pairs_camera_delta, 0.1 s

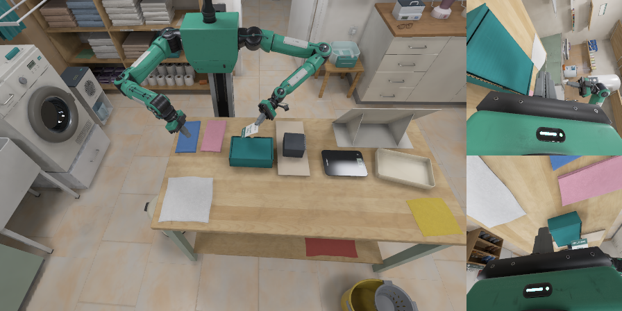R -228 -104 1177, 48 60 64, 26 -79 55, 0. L 128 -168 1232, -58 79 -20, -51 -55 -67, 0. Base. Camera 1988, -5 -58 -81

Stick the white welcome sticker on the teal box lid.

R: position x=+1 y=-1 z=-1 | L: position x=+0 y=-1 z=-1 grip=-1 | base forward=+0 left=+0 turn_left=+0.0
